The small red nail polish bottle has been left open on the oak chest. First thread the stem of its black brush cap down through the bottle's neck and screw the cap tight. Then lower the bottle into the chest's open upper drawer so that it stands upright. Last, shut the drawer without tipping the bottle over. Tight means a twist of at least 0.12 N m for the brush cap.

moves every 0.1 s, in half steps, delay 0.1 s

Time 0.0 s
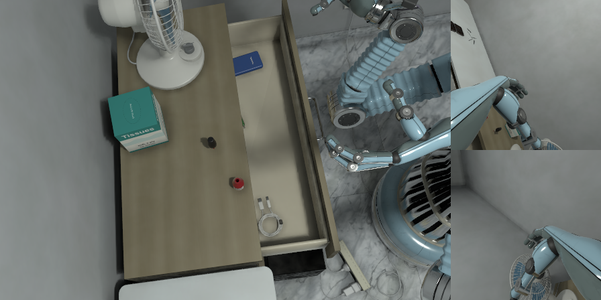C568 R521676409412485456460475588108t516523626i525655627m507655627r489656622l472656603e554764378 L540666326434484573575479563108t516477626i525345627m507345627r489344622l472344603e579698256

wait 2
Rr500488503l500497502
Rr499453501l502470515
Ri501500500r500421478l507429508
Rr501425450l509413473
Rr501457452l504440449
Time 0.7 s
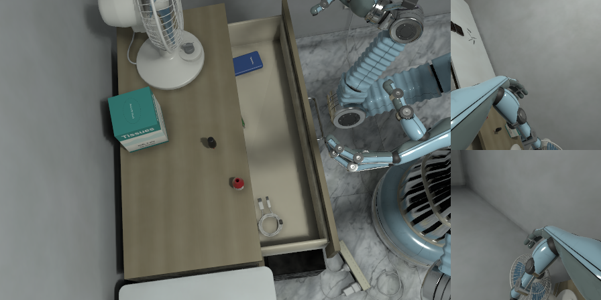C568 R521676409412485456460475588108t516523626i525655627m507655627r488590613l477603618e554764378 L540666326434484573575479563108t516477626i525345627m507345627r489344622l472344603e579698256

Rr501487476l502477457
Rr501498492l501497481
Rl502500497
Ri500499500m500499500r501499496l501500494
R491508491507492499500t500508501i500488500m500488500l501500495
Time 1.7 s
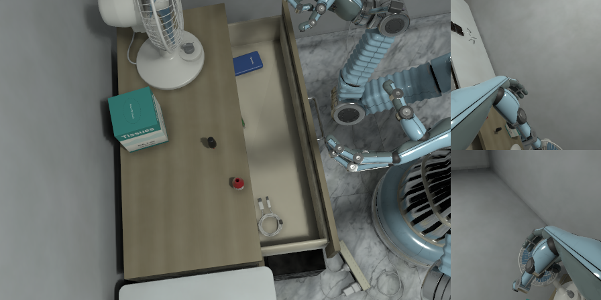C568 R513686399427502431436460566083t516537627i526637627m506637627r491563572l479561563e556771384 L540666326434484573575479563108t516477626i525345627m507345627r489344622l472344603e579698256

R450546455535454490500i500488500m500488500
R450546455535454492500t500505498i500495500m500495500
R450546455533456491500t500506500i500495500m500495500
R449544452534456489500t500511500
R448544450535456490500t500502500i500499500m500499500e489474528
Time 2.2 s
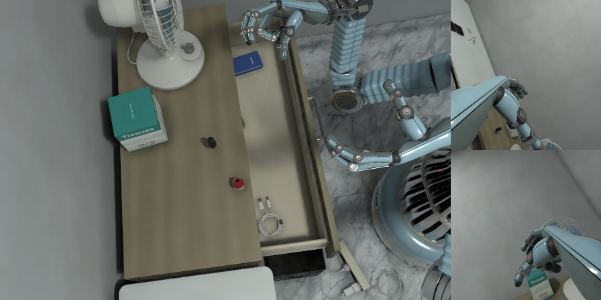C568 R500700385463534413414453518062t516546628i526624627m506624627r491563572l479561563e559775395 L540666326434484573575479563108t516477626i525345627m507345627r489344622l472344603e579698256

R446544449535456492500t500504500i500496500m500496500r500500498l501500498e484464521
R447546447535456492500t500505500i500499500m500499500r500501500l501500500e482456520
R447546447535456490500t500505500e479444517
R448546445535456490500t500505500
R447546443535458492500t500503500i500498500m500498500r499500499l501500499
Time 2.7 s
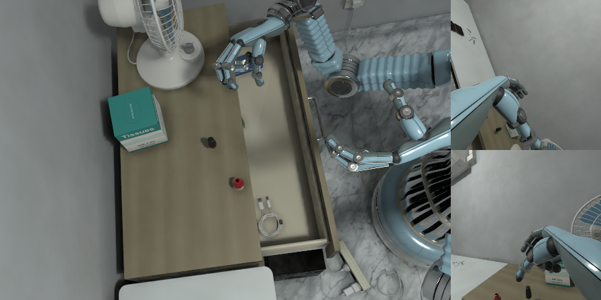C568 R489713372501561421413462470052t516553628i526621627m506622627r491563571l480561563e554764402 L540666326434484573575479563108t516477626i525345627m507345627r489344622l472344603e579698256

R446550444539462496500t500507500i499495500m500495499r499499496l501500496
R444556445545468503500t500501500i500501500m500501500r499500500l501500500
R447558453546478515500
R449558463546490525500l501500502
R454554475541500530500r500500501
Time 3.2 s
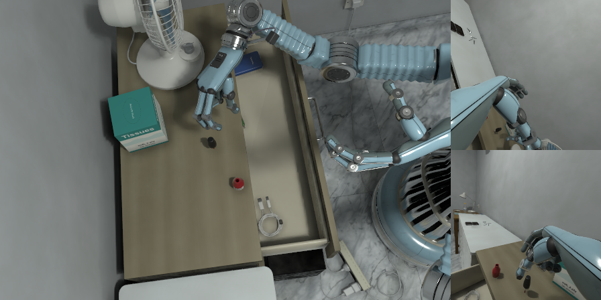C568 R474730358522588458432483429049t516557628i526622627m506622627r490563571l479561563e548740400 L540666326434484573575479563108t516477626i525345627m507345627r489344622l472344603e579698256

R464546483536506532500
R473536487530506531500
R478530490523506526500
R483524494518504519500
R487518494512502512500
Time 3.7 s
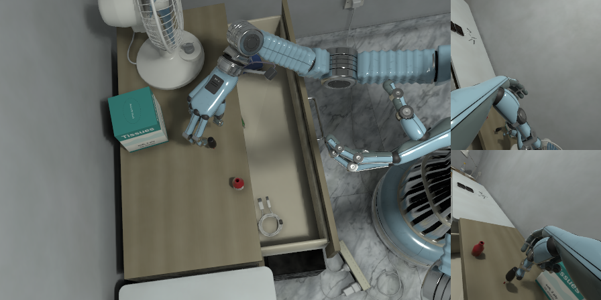C568 R464742355496599485433486427050t516556628i526622627m506622627r490563572l479561563e548744397 L540666326434484573575479563108t516477626i525345627m507345627r489344622l472344603e579698256

R494510495507502508500
R498504499
hold
hold
R502502501i500499500m500499500
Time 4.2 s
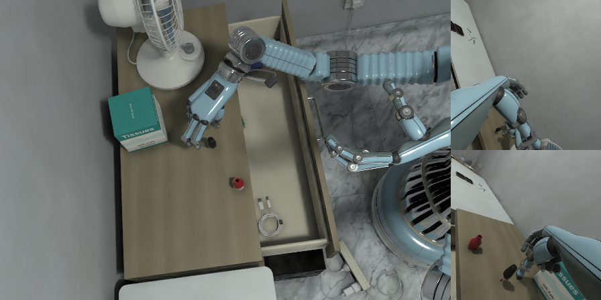C568 R462744355491599490433486427050t516556628i526622627m506622627r490563572l479561563e549747396 L540666326434484573575479563108t516477626i525345627m507345627r489344622l472344603e579698256

R503518497t500504499i500495500m500495500
R506536496
R505544498t500504499i500495500m500495500
R503540499t500505499i500495500m500495500
R503534499t500504500i500497500m500497500r500500499l501500499
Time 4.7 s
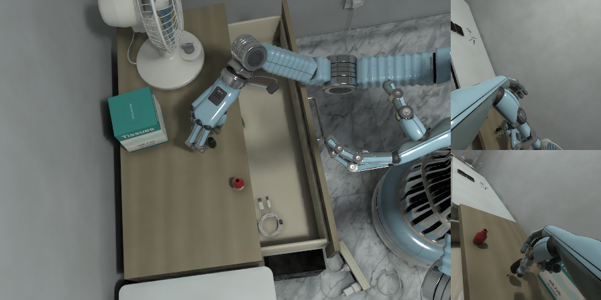C568 R463752354491599490433486427039t516562627i526617627m506617627r490563572l479561563e550753397 L540666326434484573575479563108t516477626i525345627m507345627r489344622l472344603e579698256

R503526499t500502500i500498500m500498500r500501500l501500500
R500514500
R500502500
hold
Rt500504499i500495500m500495500
hold
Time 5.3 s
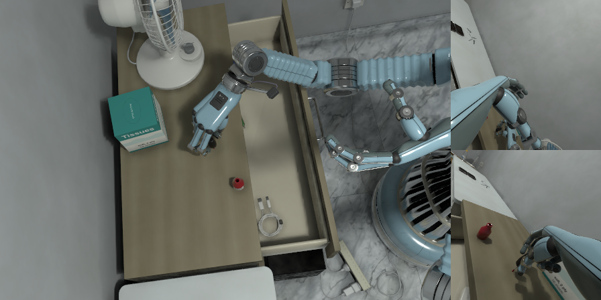C568 R463757354491599490433486427033t517565627i526614627m506614627r491563572l480561563e551757397 L540666326434484573575479563108t516477626i525345627m507345627r489344622l472344603e579698256

Rt500504501i500495500m500495500
Rt500504500i500495500m500495500
Rt500504500i500495500m500495500
Rt500504499i500495500m500495500
Ri500495500m500495500
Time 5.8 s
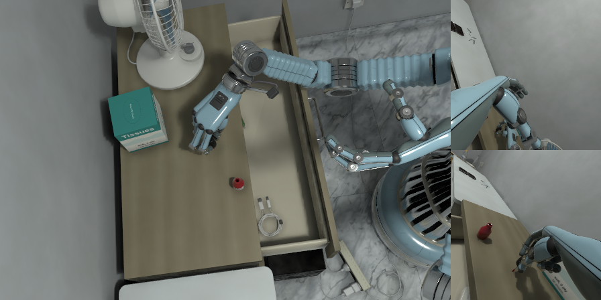C568 R463757354491599490433486427019t517571627i526606628m506606627r491563572l480561563e551757397 L540666326434484573575479563108t516477626i525345627m507345627r489344622l472344603e579698256

Rt500501500i500498499m500499499
Rt500507499i499495499m500496498r500500497l501500497
Rt501514496i498492498m500492497r500499496
Rt501516495i498490498m500490497l501500496
Rm500489497r500500496l501500496
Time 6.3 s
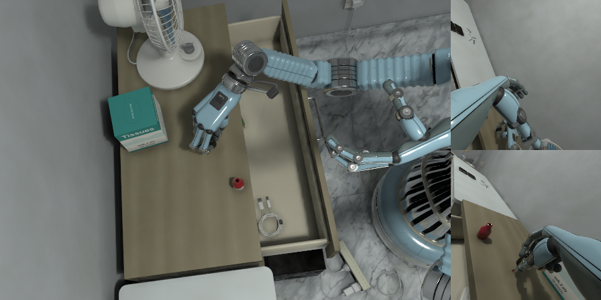C568 R463757354491599490433486427015t516572627i526603627m506605627r491563569l480561561e551757397 L540666326434484573575479563108t516477626i525345627m507345627r489344622l472344603e579698256

Rt501516494r500500496
Ri498490497r499500496l501500497
Rr499500496l500500497
R503494499
R504468495500496500500t502515494r500500496l500500497
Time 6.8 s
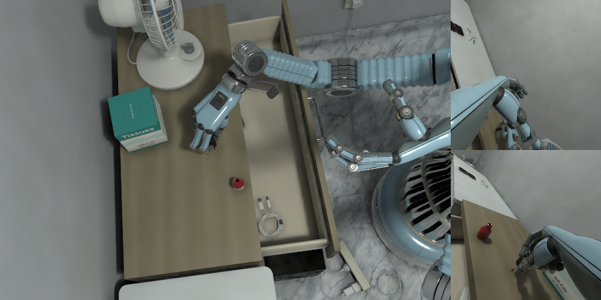C568 R463757354491599490433486427014t516574627i526603627m507605628r491562564l479561556e551757397 L540666326434484573575479563108t516477626i525345627m507345627r489344622l472344603e579698256

R507438490500492500500
R512420484500488500500r500501497l500501497
R516420474500482500500
R520446465500474500500
R525478461499468502500r499502499
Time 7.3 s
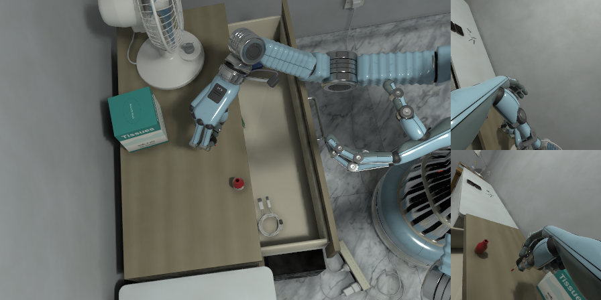C568 R465741350492599489440486421014t516573627i526603627m507605628r491562559l478562552e548744395 L540666326434484573575479563108t516477626i525345627m507345627r489344622l472344603e579698256

R526496459499466502500
R526498457500466500500
R526498457501466498500
R525500461500468500500
R523502464500472500500
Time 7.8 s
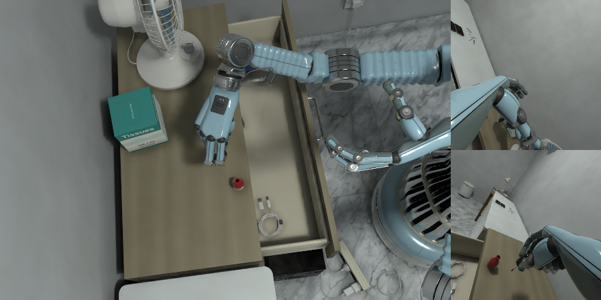C568 R473738339496599487469486406014t516573627i526603627m507605628r490564558l478562551e547732389 L540666326434484573575479563108t516477626i525345627m507345627r489344622l472344603e579698256

R520504465500476500500
R520506467500480500500
R517510473500482500500
R516510481500486500500
R513506486500492500500
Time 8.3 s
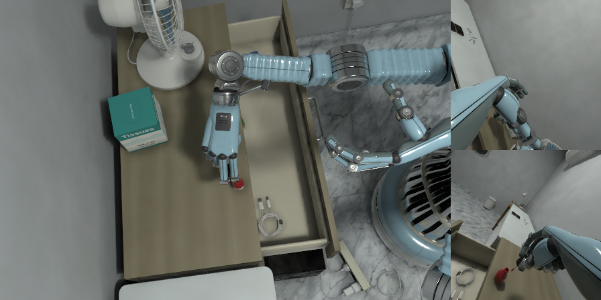C568 R478740329499599486491486401014t516573627i526603627m507605628r490564558l478562552e548718382 L540666326434484573575479563108t516477626i525345627m507345627r489344622l472344603e579698256

R506504492
Rt503516494i498491498r500501499l501500499
hold
hold
hold
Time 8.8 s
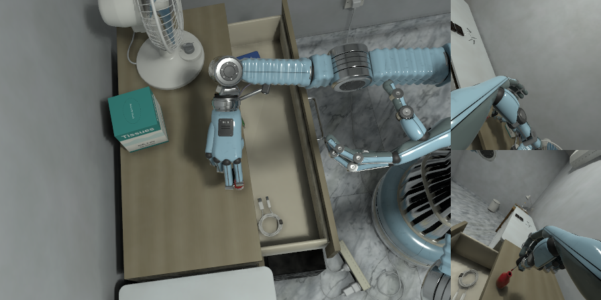C568 R480741327500599486495486401014t516573627i525603627m507605628r490564557l478562551e549717381 L540666326434484573575479563108t516477626i525345627m507345627r489344622l472344603e579698256

R498502499499500506500e489544504
R501508498497498512500
R504514502497500512500
R506512501498500510500
R505514498
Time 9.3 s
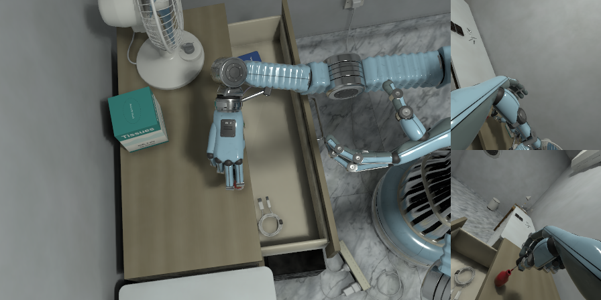C568 R480743327493599485496484401014t516573627i525603627m507605628r491564557l478562551e547731382 L540666326434484573575479563108t516477626i525345627m507345627r489344622l472344603e579698256

R503522499
R502528501
R501528503
R500526500
R500526500
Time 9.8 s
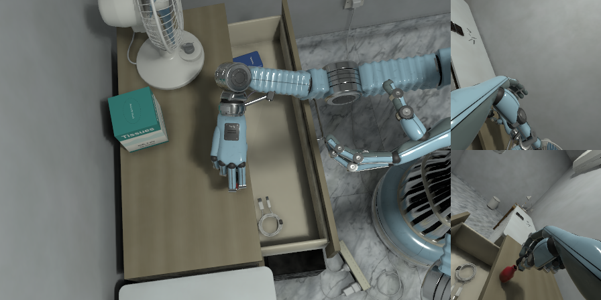C568 R480749327491598484497484401014t516573627i525603627m507605628r491564557l478562551e547740383 L540666326434484573575479563108t516477626i525345627m507345627r489344622l472344603e579698256

R502524501
R502522501500502500500
R501512498500516500500
R501508498500532500500
R503508499500548500500
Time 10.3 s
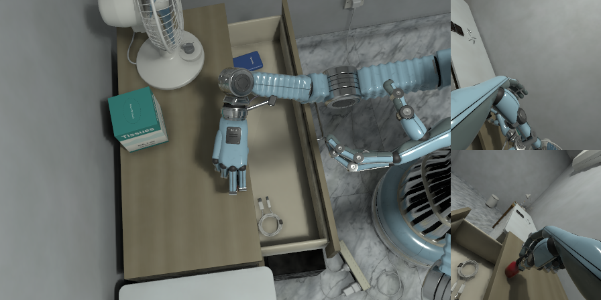C568 R480754327490598484492483402014t516573627i525603627m507605628r491564557l478562551e548747384 L540666326434484573575479563108t516477626i525345627m507345627r489344622l472344603e579698256

R503508499501562498500
R503508497501566498500
R502508496500566500500e528562482
R502508496500568500500
R502508496501568498500
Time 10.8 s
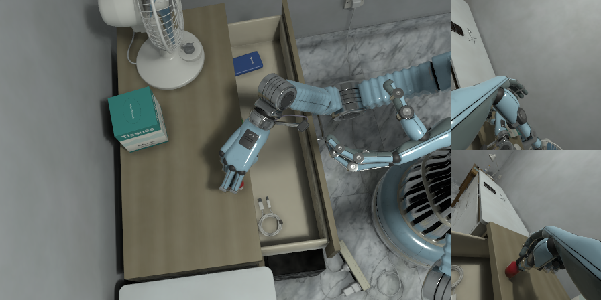C568 R480754327483598492441483421014t516573627i525603627m507605628r491564557l478562551e555768383 L540666326434484573575479563108t516477626i525345627m507345627r489344622l472344603e579698256

R502508496501566498500
R502508496501566498500e504502473
R502508496501568498500e493484481
R500508496501568498500e489468475 L500500500
R500508496501568498500e486456467
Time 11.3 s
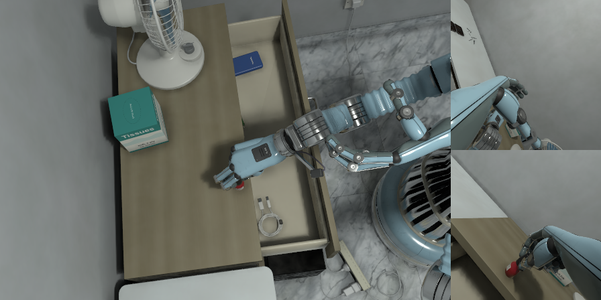C568 R481754326482598503405483473014t516574627i525603627m507605628r491564557l478562551e557770375 L540666326434484573575479563108t516477626i525345627m507345627r489344622l472344603e579698256

R500508496503568499500e491452452
R497508497503568499500e500450434
R499508497501566498500e506446426
R501506498500554500500e508448435
R501506498502540501500t503516494i499491498m499488495
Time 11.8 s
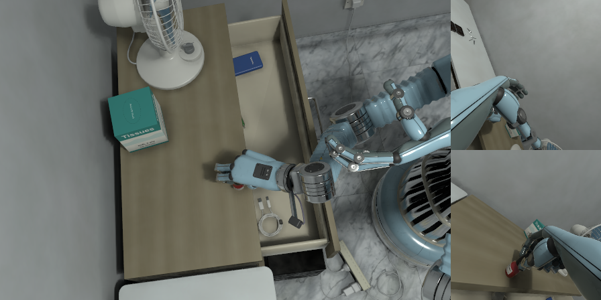C568 R480754326488598514408484536014t516574627i525603627m507605628r491564557l478562551e556756360 L541666326434484573575479563108t516477626i525345627m507345627r489344622l472344603e579698257

R501506498500522500500
R502506501501508498500
hold
R500506500
hold
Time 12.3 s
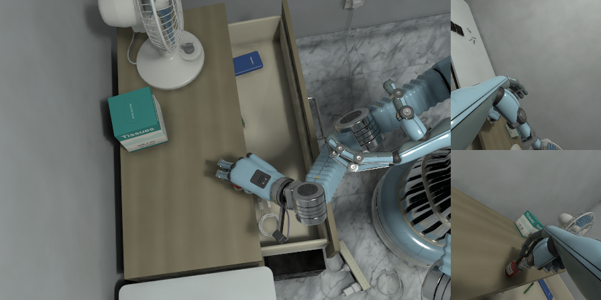C568 R481754326490598516416483552014t517574627i526603627m506605627r491564557l478562551e557749354 L540666326434484573575479563108t516477626i525345627m507345627r489344622l472344603e579698256

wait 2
Lr500502501
Lr499521504l501509507
Lr499568492l504547516
Li501500500r501581466l508583497
Lr503565452l507581459
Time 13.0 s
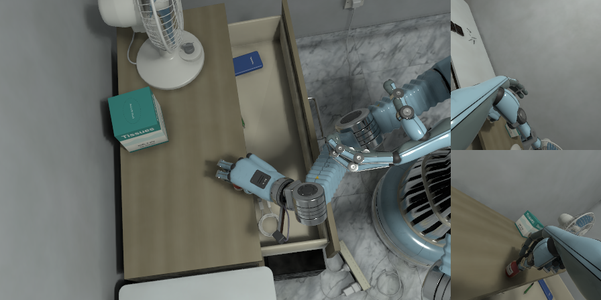C568 R481754326490598516416483552014t517574627i526603627m506605627r491564557l478562551e557749353 L540666326434484573575479563108t516477626i525345627m507345627r487373626l473359613e579698256

Lr502528459l504544448
Lr501508480l500512463
Ll501501490
Lr501500497l501500497
R501504503 L499502497t500498501i500505500m500505500r500500498l501500496
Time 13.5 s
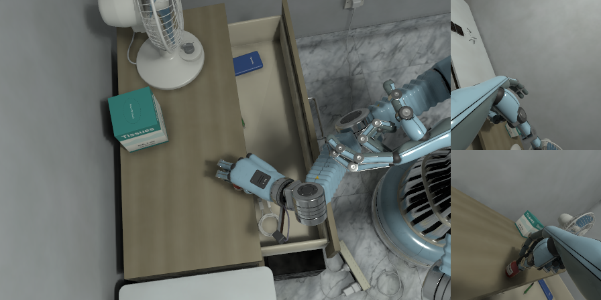C568 R481754326490598516416483552014t517574627i526603627m506605627r491564557l478562551e557749353 L540666326434484573575479563108t516477627i526345627m507345627r490437574l479439566e579698256

R501488503 L488512479491508500500t500489500i500512500m500512500l501500496e530514450
R502466501500496500500 L475524458481518498500t500489500i500512500m500512500e557538405
R507454499500480500500 L469536437475528497500t500483500i500512500m500512500e570572391
R514460504500462500500 L461544427469532497500t500489500i500512500m500512500e584590389
R519474507500450500500 L458546423466534497500i500512500m500512500
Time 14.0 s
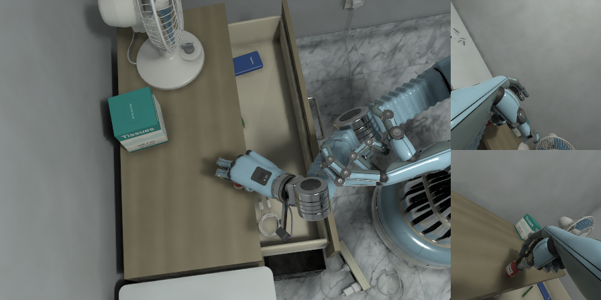C568 R481749326490598516413484546014t517574627i526603627m506605627r491564557l478562551e556748355 L536671318443494582582485555090t516465627i526358627m506358627r490437572l479439563e589707240

R521486507500446500500 L458546423465534499500i500511500m500511500
R523488508500446500500 L461544422465534499500t500496499i500505500m500505500
R523490508500444500500 L458544423465534499500t500492500i500504500m500504500
R521492507501444498500 L456546424467534500500t500495500e526534486
R520494509499444497500 L455550431470532499500t500496500e487542499
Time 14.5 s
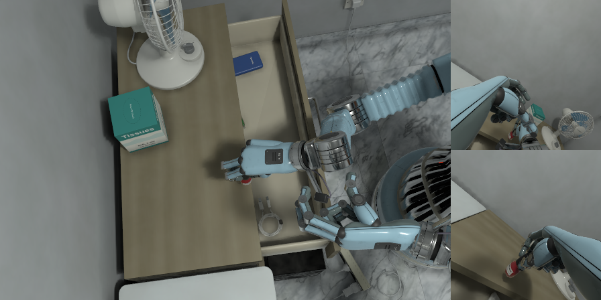C568 R487744327482598509402483497014t517574627i526603627m506605627r491564557l478562551e554760371 L526686298473525593596497528067t516455628i526372627m506372627r490437572l479440563e614721222

R521494507498444499500 L457564449476532500500t500499500
R523496508500444500500 L462580472482530501500t500497500i500502500m500502500r500500498l501500498
R524500509501444498500 L467590496491524500500t500499500i500501500m500501500r500500499l501500500
R524500509498444499500 L475590517500520500500t500497500i500502500m500502500r500500498l501500498
R524498509498444499500 L480592528504518500500i500499500m500499500r500500501l501500501
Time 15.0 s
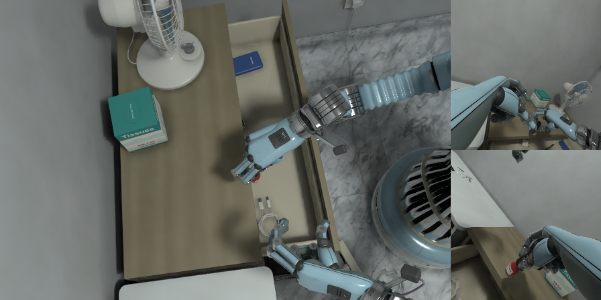C568 R493743328481598500417484447014t517574627i526603627m506604627r491564557l478562551e554766383 L516706286501542591600500499059t516450628i526375627m506375627r491437571l479439562e608736224

R524498509498444499500 L481592531505516498500
R527498508498444499500 L480592533507514499500
R529500509501444498500 L481592535507514499500
R532500508501444498500 L483590536507516499500
R532498508498444499500e490480517 L483588536507516499500
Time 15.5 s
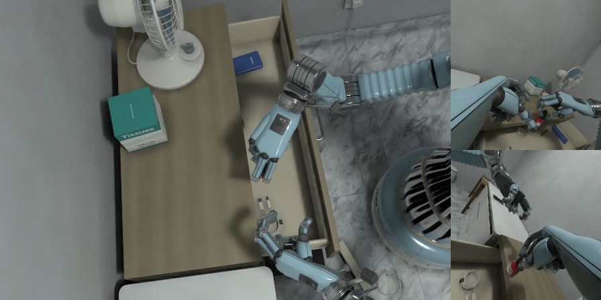C568 R500743330484598490456484412014t517574627i526603627m506604627r491564557l478562551e554766390 L511732295516537592599499483058t516448628i526374627m506374627r491437571l480440563e603755229

R532498508498446499500e489474528 L488580541507516499500
R533500511498450499500e490468535 L492566545505514498500
R533500509498454499500e492468536 L497552545503512499500
R532504508501460498500e495472531 L500544544500512500500
R527504508501468498500e495476524 L501532540500510500500
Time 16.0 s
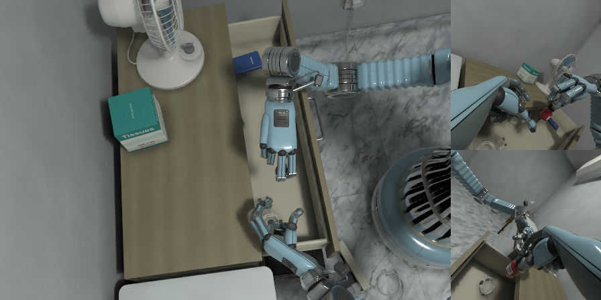C568 R508743332490598483499483401014t517574627i526603627m506604627r491564557l478562551e552759398 L508751305529531591595500470058t516448628i526374627m506374627r491437571l480440563e597769238

R523502506499474497500e498480519 L505520537500508500500
R518502504499480497500e499484513 L505512531500506500500
R512502503500486500500e498488508 L503510521500504500500
R507500503500492500500 L502504510
R504498502 L503500503
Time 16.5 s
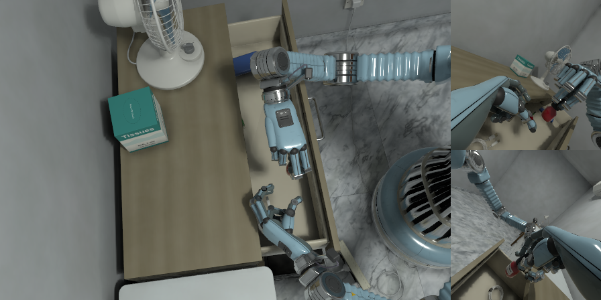C568 R515744333496598482526483405014t517574627i526603627m506604627r491564557l478562551e551754402 L509758316537531588592500461058t516448628i526374627m506374627r491437572l480440563e595773243

hold
L500500500
hold
hold
L506486525500512500500t500495500i500505500m500505500
L511476547500522500500
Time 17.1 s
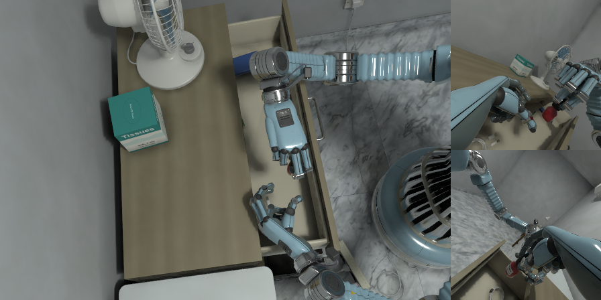C568 R516744333496598482527483405014t517574627i526603627m506604627r491564557l478562551e551754402 L509759316537531588592500462058t516448628i526374627m506374627r491437572l480440563e594773243

L514480555497524501500t500495500i500505500m500505500
Rt501516494i498491499m500489497 L516490551497522501500t500496499i500504500m500504500
L517498543497520501500t500499500i500501500m500501500
L515506534499516502500t500495500i500504500m500504500r500500497l500500497
L510504518t500498500i500501500m500501500r499500500l500500499
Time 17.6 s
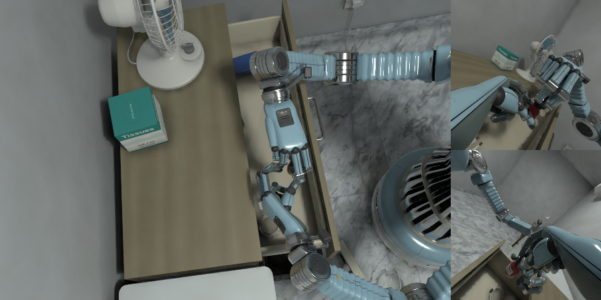C568 R516744333496598482527483405014t517574627i526604628m507605628r491564557l478562551e551754402 L513755329554532578582500443045t516442627i526381627m506380627r491437572l480440563e585771250

L505502504500502500500t500495500i500504500m500503500r500500498l501500498
Lt500501500i500499500m501500500r500499502l501500501
L500500500t500497499i500505500m500505500l501500501
Li500505500m500505500
Lt500496499m500505500
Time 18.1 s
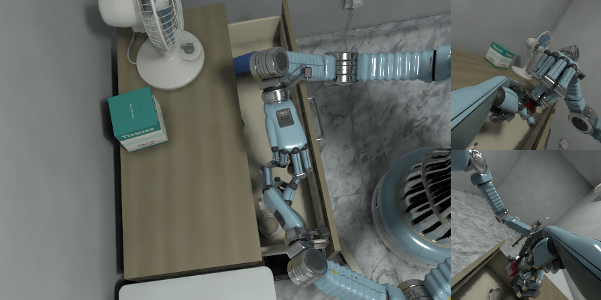C568 R516744333496598482527483405014t517574627i526604628m507605628r491564557l478562551e551754402 L515756331557533576580500440039t516439627i526383627m507383627r491437571l479439562e584771251

Lt500495499i500505500m500505500
Lt499495501i500505500m500505500
Lt500495500i500501500m500505500
Lt500496501i500501499m500501499
Lt501492498i499505499m500504499r499500497l501500497
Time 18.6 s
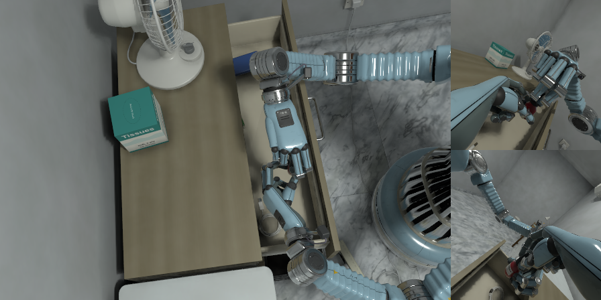C568 R516744333496598481527483405014t517574627i526604628m507605628r491564557l478562551e551754402 L515756331557533576580500440027t516433627i526389628m507390628r491437572l479439563e584771251

Lt501487497i499509499m500507498r500501496
Lt501486497i499509499m500508498l501500496
Lt501485497i499510498m499509498r500500496l501500496
Lr499500496
Lr499500496l501500497
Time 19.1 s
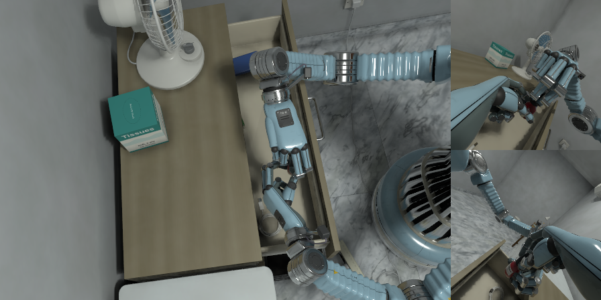C568 R516744333496598482527483405014t517574627i526604628m507605628r491564557l478562551e551754402 L515756331557533576580500440024t516431627i526390628m507390627r491438566l480439558e584771251

Lr499500496l500500497
hold
R502498501500502500500 L500500500500498500500i498511498r500500496l500500497
R503498499500516500500 L501500498500490500500
R503498499500534500500 L503500497500480500500r500499497l501499497
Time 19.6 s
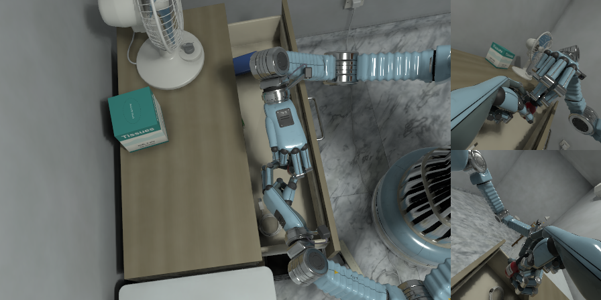C568 R515744333496598482525483405014t517574627i526604628m507605628r491564557l478562551e551754402 L514756331555533577581501441024t516431627i526390628m506391627r491438561l479439553e584771251

R504498500500554500500 L508500497500470500500
R506498501498568499500 L508500497500462500500
R507498499498572499500 L511500496500458500500m500509498r499498499l500499499
R505498498498572499500 L511500496500458500500
R505498498498572499500e505506509 L510500498500460500500
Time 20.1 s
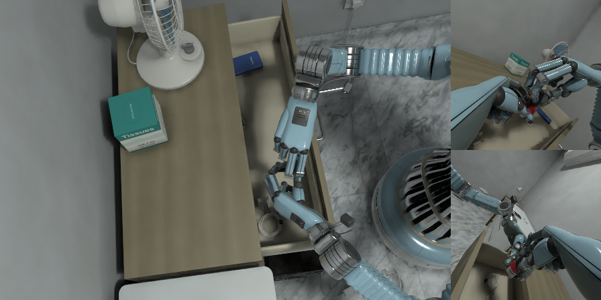C568 R516745333487598487468484407014t517574627i526604628m507605628r491564557l478562551e557762413 L515756331527533590596500471024t516431627i525391628m507391627r490437558l478437551e595772241

R505498498498572499500 L511500501500462500500e523516493
R504496495500574500500 L511500501502460501500
R503496495500572500500 L509498500502460501500
R502496496498560499500m499488495e476456467 L506498501502466501500
R501496498500544500500e479448484 L504498502502476501500t501490497i499508498m500507498r500499499
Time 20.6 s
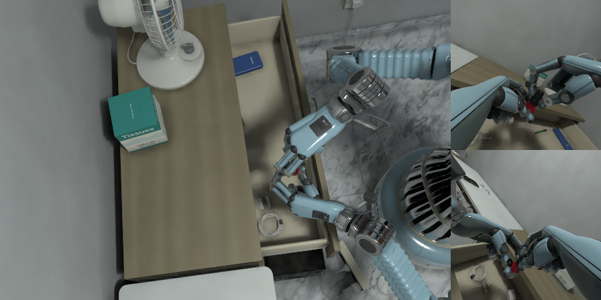C568 R516745333482598496417483448014t517574627i526604628m507605628r491564557l478562551e554760409 L516756331492533594600501508024t516431627i525390628m507391627r490436558l478437551e602779241

R502496501502524501500 L502500501500486500500t500496500i500503500m500502500r500499500
Lt500501499i500499500m500499500r500501500
R500498500500500500500 Lt500503500i500497500m500497500r500501500
Lt500504500i500495500m500495500
R502498501 Lt500506500i500493499m500493499r500502504l501502504
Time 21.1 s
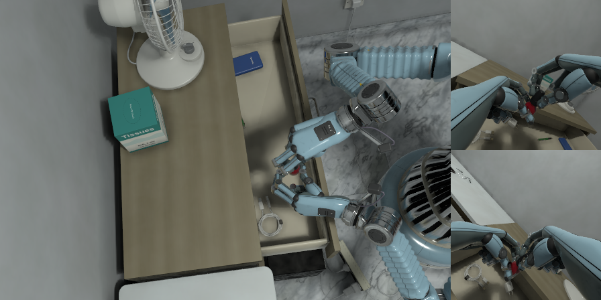C568 R516744333482598499409483461014t517574627i526604628m506605628r491564557l478562551e551753407 L516756331483532593599501517029t516434627i525388628m507389627r491437558l478437551e602785247

Li500496500m500495500r500500508l502503506
Lt500503500r500500506l501501505
R500500500500498500500 L499498502500502500500r499497506l501500503
R500500500500482500500 L499498502500510500500r500499506l501500502
R501500503500464500500 L497500501500520500500t500501500r500500506l501500502
